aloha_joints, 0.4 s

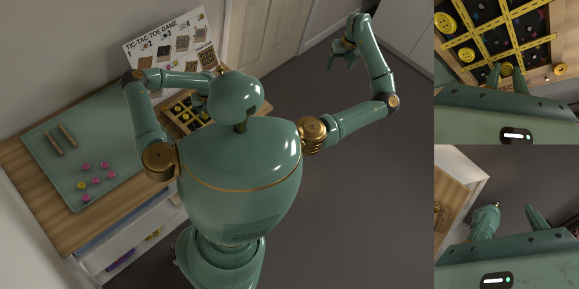R joints 97 82 -60 97 -157 159 -45, 405 -510 294, 1 0 -100, -17 -99 0, 75. L joints 106 12 -113 99 115 -79 103, 442 15 63, -1 -1 -100, -7 -100 1, 26. Torso joints 279. Base. Camera -499 257 1386, 50 -17 -85, -23 -97 5
[1.848, 0.212, -1.971, 1.731, 2.016, -1.384, 1.806, 0.24, 1.693, 1.437, -1.043, 1.688, -2.740, 2.780, -0.790, 0.68, 0.279, 0.000, 0.000, 0.000]

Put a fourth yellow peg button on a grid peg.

[1.839, 0.209, -1.974, 1.723, 2.007, -1.380, 1.804, 0.19, 1.692, 1.437, -1.043, 1.688, -2.740, 2.780, -0.790, 0.68, 0.279, 0.000, 0.000, 0.000]
